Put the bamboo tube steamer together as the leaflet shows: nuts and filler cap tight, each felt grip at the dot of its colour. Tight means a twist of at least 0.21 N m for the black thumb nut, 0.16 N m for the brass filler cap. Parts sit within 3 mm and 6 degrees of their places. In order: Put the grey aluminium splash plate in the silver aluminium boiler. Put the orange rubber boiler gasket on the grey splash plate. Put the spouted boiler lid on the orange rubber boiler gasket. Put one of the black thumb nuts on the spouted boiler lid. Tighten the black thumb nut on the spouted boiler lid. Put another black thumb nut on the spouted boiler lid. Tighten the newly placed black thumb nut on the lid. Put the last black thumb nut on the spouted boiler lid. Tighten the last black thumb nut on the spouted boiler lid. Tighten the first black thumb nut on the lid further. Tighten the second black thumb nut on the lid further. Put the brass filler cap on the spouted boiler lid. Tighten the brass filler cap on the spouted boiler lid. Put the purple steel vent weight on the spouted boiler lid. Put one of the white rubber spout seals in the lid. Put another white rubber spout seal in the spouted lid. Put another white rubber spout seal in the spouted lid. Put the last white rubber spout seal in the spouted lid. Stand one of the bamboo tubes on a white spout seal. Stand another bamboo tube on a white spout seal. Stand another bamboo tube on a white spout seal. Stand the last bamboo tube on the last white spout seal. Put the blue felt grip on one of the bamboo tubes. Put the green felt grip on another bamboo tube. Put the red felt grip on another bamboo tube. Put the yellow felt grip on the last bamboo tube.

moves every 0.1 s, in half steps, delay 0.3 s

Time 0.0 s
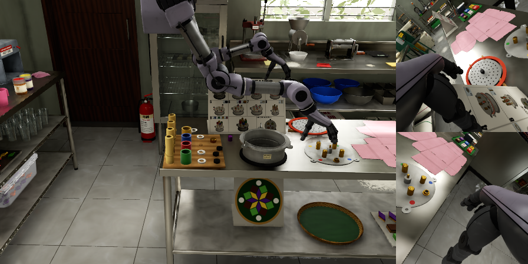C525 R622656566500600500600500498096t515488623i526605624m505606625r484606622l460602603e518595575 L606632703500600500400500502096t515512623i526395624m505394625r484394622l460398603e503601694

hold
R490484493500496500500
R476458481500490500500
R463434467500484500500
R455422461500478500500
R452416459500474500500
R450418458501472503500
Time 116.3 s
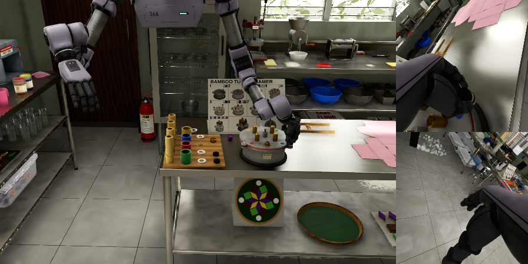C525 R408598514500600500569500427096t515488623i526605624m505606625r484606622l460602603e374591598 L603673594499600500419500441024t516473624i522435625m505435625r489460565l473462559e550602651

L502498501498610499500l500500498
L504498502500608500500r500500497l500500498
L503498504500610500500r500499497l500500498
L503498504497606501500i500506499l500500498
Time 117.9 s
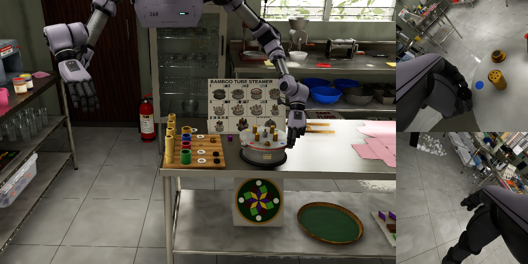C525 R408598514500600500569500427096t515488623i526605624m505606625r484606622l460602603e374591598 L603673594501600500534499594023t516472624i522434626m505435625r488457556l472460551e585573672

L502498501501608503500t500489497i499508498m500506498
L502498501502610501500
L502498501502608501500
L502500501502608501500i500507498
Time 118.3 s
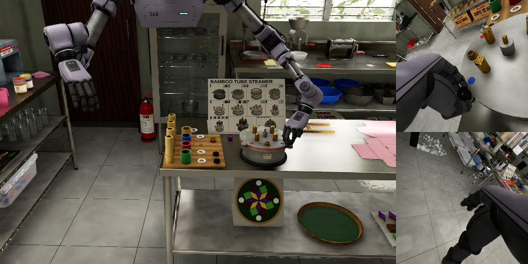C525 R408598514500600500569500427096t515488623i526605624m505606625r484606622l460602603e374591598 L603673594501600499588500547023t514472624i522434625m505434625r488457556l472460551e585579656

L503500499503608499500
L502498501503608499500
L500498500503606499500
L500498500503576499500
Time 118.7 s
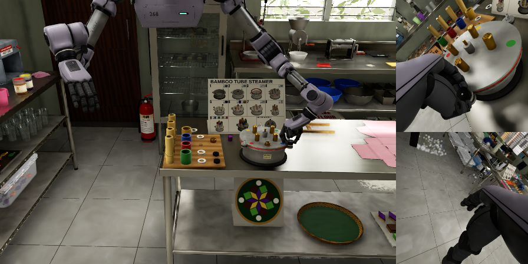C525 R408598514500600500569500427096t515488623i526605624m505606625r484606622l460602603e374591598 L603673594500600498596499472022t514472624i522435625m505434625r488457556l472460551e578587636

hold
hold
Lt501491498i500504499m500504499
L502498501501502498500
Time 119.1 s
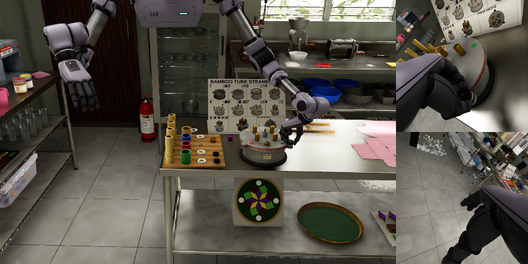C525 R408598514500600500569500427096t515488623i526605624m505606625r484606622l460602603e374591598 L603673594499600499569500428023t514473624i522435625m505435625r488457556l472460551e571591628

Lt502492498
Lt501495499i500503499m500502499
Lt500499500i500501500m500501500
Lt499500500i500499500m500499500
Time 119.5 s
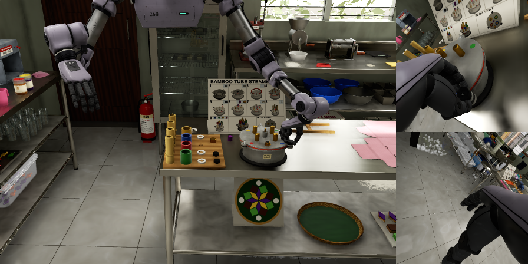C525 R408598514500600500569500427096t515488623i526605624m505606625r484606622l460602603e374591598 L603673594500600499569499427023t515473624i522435625m505435625r488457556l472460551e570591628

Lt500501500
L500500500i500499500m500499500
Lt500501500i500499500m500499500
Lt500504500i500496500m500496500
Lt500507500i501492500m500490499r500502504l500501503
Lt500507500i501492500r500501505l500501504
Lm500495500r500500506l500501505
Li500497500r500501506l500501505
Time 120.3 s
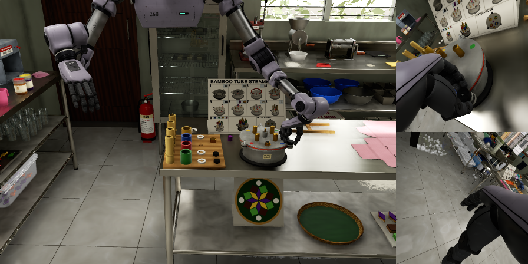C525 R408598514500600500569500427096t515488623i526605624m505606625r484606622l460602603e374591598 L603673594500600500569499427034t515478624i523430625m505429625r488458556l472460551e570591628

Lr500501505l500501504
L500498500l500501503
hold
L500498500500490500500r500500501l500500501
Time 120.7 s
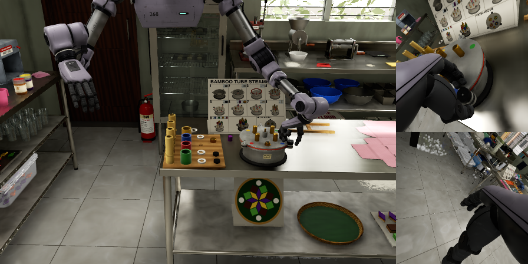C525 R408598514500600500569500427096t515488623i526605624m505606625r484606622l460602603e374591598 L603673594500600500569499427043t514482624i523424625m505424625r489460564l473462557e570591628

L500498500500466500500
L502498501500446500500
L502498501500436500500
L500492500499444502500
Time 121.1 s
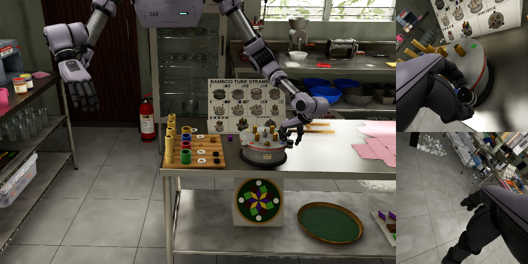C525 R408598514500600500569500427096t515488623i526605624m505606625r484606622l460602603e374591598 L603672594501600500575499434044t514483624i523424625m505424625r489460566l473462559e572590629

L500476500499468502500
L495462502
L477456506499496502500
L451460511499496502500
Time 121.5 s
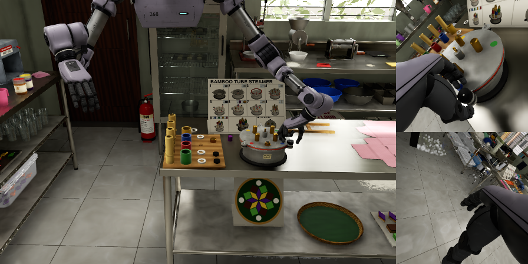C525 R408598514500600500569500427096t515488623i526605624m505606625r484606622l460602603e374591598 L603670594501600500594499466044t514483624i523424625m505424625r489460566l473462559e578587636

L425468515500494500500
L401476516500492500500
L390482519499490502500
L393486518498490504500
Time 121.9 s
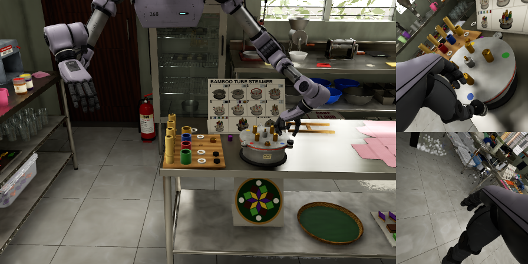C525 R408598514500600500569500427096t515488623i526605624m505606625r484606622l460602603e374591598 L596662595501600500595499468044t514483624i523424625m505424625r489460566l473462559e581585646

L392488516499490502500
L391490513501488503500
L391490515501488503500
L394490517499488502500
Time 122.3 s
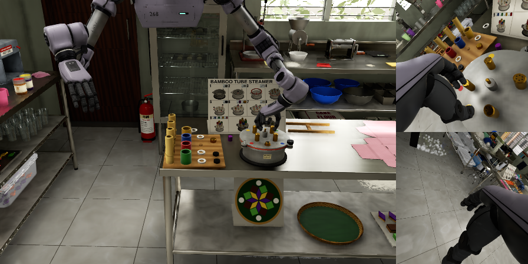C525 R408598514500600500569500427096t515488623i526605624m505606625r484606622l460602603e374591598 L575659599501600500597499474044t514483624i523424625m505424625r489460566l473462559e579583661

L392492516499490502500
L390496516499490502500
L392506516500488500500
L399524519500488500500
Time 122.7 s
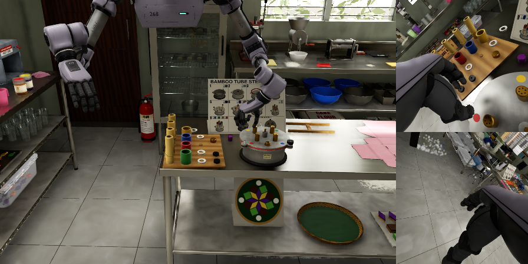C525 R408598514500600500569500427096t515488623i526605624m505606625r484606622l460602603e374591598 L549656603501600500599499483044t514483624i523424625m505424625r489460566l473462559e564590673

L413548515500490500500
L432572509500492500500
L457588504500492500500
L478590502500492500500
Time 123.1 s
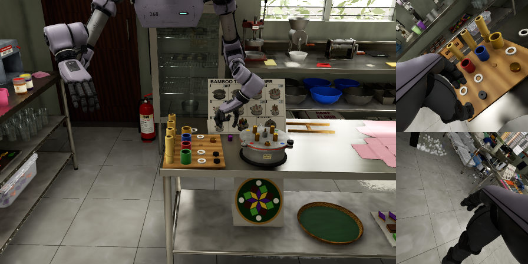C525 R408598514500600500569500427096t515488623i526605624m505606625r484606622l460602603e374591598 L528661606500600499600500491044t514483624i523424625m505424625r489460566l473462559e536598677

L492582503500494500500
L496564503
L498532499
L500508500
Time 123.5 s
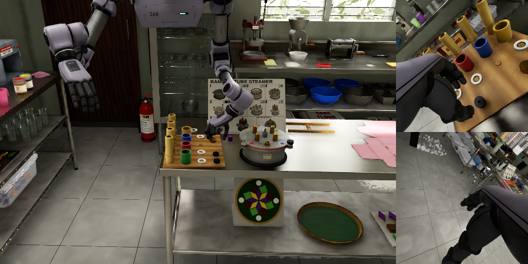C525 R408598514500600500569500427096t515488623i526605624m505606625r484606622l460602603e374591598 L522680607500600500600500497044t514483624i523424625m505424625r489460566l473462559e525601673

hold
hold
L500518500500498500500
L497536501
L496542500
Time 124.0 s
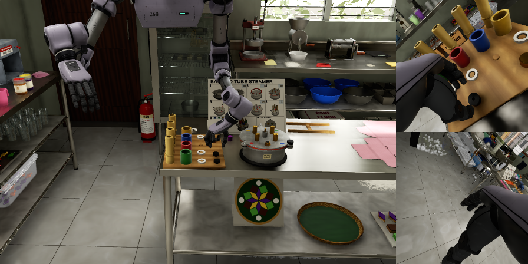C525 R408598514500600500569500427096t515488623i526605624m505606625r484606622l460602603e374591598 L522684607500600500600500497044t514483624i523424625m505424625r489460566l473462559e525601671

L496538498
L500534500
L501526498
L502516501
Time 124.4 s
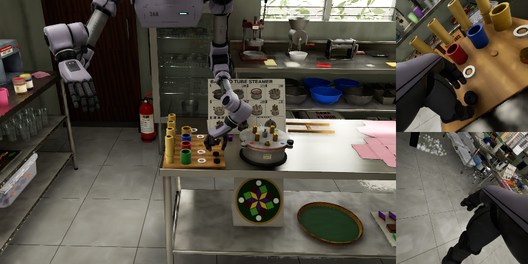C525 R408598514500600500569500427096t515488623i526605624m505606625r484606622l460602603e374591598 L521689607500600500600500498044t514483624i523424625m505424625r489460566l473462559e525602669

L500506500
hold
hold
L498498499t501498500i500501500m500502500
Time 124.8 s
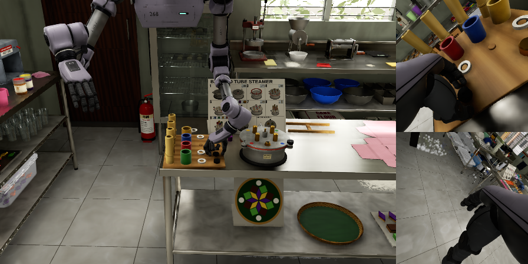C525 R408598514500600500569500427096t515488623i526605624m505606625r484606622l460602603e374591598 L521695607500600500600500498044t514483624i523424625m505424625r489460566l473462559e525603666

L497498501t501495500i500505500m500505500
Lt500492500i499508500m500508500
Lt500490500i499510500m500505500
Lt500497500i500504500m500505500
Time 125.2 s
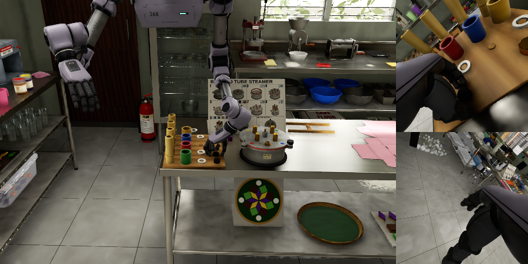C525 R408598514500600500569500427096t515488623i526605624m505606625r484606622l460602603e374591598 L521695607500600500600500498040t515481624i523425625m505426625r489460566l473462559e524603666

Lt500497500i500504500m500505500
Lt500496499m500502499
L499498502t501486496i499507498m500506497r500500497l500500498
L500488500t502477493i499510497m500509496
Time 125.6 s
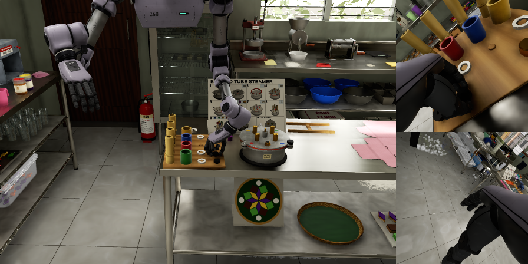C525 R408598514500600500569500427096t515488623i526605624m505606625r484606622l460602603e374591598 L521695607500600500600500498027t515474624i522433625m505433625r489460566l473462559e524603666

L500476500t502480494r500500497l500500497
L500468500i499511497m500510497r500500497
L499462502t502485496i499509498m500508498l500500498
L500452500t502487497i499507498m500507498r500500497l500500498
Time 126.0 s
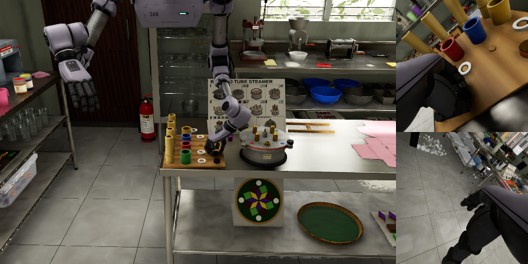C525 R408598514500600500569500427096t515488623i526605624m505606625r484606622l460602603e374591598 L521693607500600500600500498023t515471624i522434625m505434625r489460563l473462557e524603667

L503442499t502488497m500506498r500500497l500500498
L503434499l500499498
L500436500r500499497l500499498
L500460500t502486496l500499498
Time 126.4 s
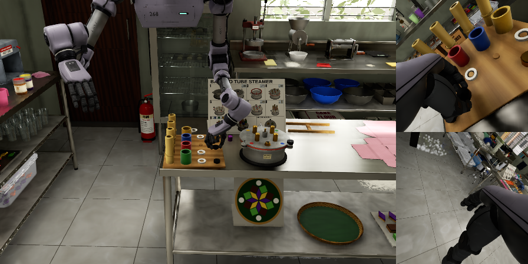C525 R408598514500600500569500427096t515488623i526605624m505606625r484606622l460602603e374591598 L521683607500600500600500498023t515472624i522434625m505434625r489459560l473462555e524601672

L500486500l500499498
Lt501489497i500506499m500505498r500499499
Lt501492498i500505499m500504498l500499499
Lr500499499 B500499501
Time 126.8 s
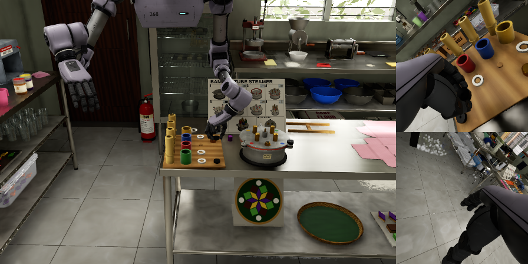C525 R408598514500600500569500427096t515488623i526605624m505606625r484606622l460602603e374591598 L521674607500600500600500498023t515472624i522434625m505434625r488459557l472461552e525600675

Lm500504499 B498494509
Lt501491498 B494484525
B491472543
B488463557
